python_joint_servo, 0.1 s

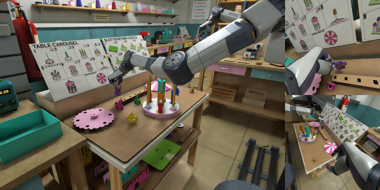R joints 80 29 -59 53 106 -87 -30, 652 -161 363, -33 20 -92, 51 86 1, 21, tips 15 22 124, 15 72 125, 6 43 74, -10 41 66, -21 39 59. L joints 39 43 -28 62 24 -56 57, 678 517 118, 17 -9 -98, -69 -72 -5, 0, tips 14 -40 125, 16 -53 126, 7 -44 67, -10 -40 59, -21 -40 54. Torso joints 805. Base. Camera -210 884 471, 78 -48 -39, -52 -85 0
right.servo_j([1.395, 0.510, -1.029, 0.918, 1.852, -1.511, -0.526])
right.gripper.move(0.021)
right.move_thumb(0.015, 0.022, 0.124)
right.move_index(0.015, 0.072, 0.125)
right.move_middle(0.006, 0.043, 0.074)
right.move_ring(-0.010, 0.041, 0.066)
right.move_little(-0.021, 0.039, 0.059)
left.servo_j([0.676, 0.745, -0.495, 1.078, 0.422, -0.980, 0.994])
left.gripper.move(0.000)
left.move_thumb(0.014, -0.040, 0.125)
left.move_index(0.016, -0.053, 0.126)
left.move_middle(0.007, -0.044, 0.067)
left.move_ring(-0.010, -0.040, 0.059)
left.move_little(-0.021, -0.040, 0.054)
torso.move(0.805)
base.move(0.000, 0.000, 0.000)

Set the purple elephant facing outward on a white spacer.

right.servo_j([1.394, 0.510, -1.029, 0.917, 1.852, -1.510, -0.527])
right.move_thumb(0.015, 0.021, 0.124)
right.move_middle(0.006, 0.044, 0.074)
right.move_little(-0.022, 0.039, 0.059)
left.servo_j([0.634, 0.881, -0.509, 1.188, 0.758, -0.894, 0.642])
left.move_thumb(0.018, -0.055, 0.119)
left.move_index(0.019, -0.037, 0.119)
left.move_middle(0.007, -0.044, 0.065)
left.move_ring(-0.010, -0.041, 0.058)
left.move_little(-0.021, -0.040, 0.052)
torso.move(0.806)
